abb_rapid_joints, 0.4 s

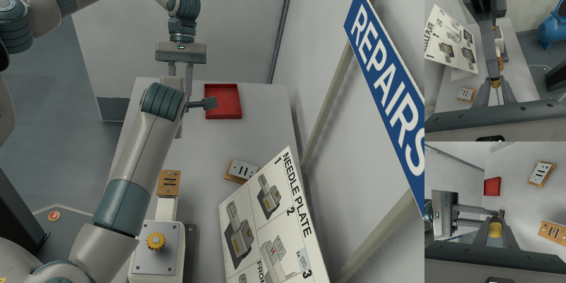R joints 76 4 -69 97 -91 68 -105, 492 256 262, -16 69 -70, 16 -69 -71, 29. L joints 77 79 -72 124 114 -61 -37, 487 281 244, 16 -64 -75, -97 -24 0, 27. Torso joints 669. Base. Camera 724 -343 870, -15 64 -75, 96 27 4
T_ROB_R: MoveAbsJ [75.8,4.1,-68.7,97.5,-91.0,67.5,-105.4], vmax, fine, tool0;
T_ROB_R: g_MoveTo 28.9;
T_ROB_L: MoveAbsJ [76.9,79.4,-72.4,123.9,114.3,-60.6,-37.4], vmax, fine, tool0;
T_ROB_L: g_MoveTo 27.3;
Set_torso [669.0];
Set_base [0.0,0.0,0.0];

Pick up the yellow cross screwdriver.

T_ROB_R: MoveAbsJ [75.8,4.1,-68.7,97.5,-91.1,67.5,-105.4], vmax, fine, tool0;
T_ROB_R: g_MoveTo 0.0;
T_ROB_L: MoveAbsJ [76.8,79.6,-72.3,123.9,114.6,-60.2,-37.9], vmax, fine, tool0;
T_ROB_L: g_MoveTo 50.3;
Set_base [0.1,0.0,0.0];
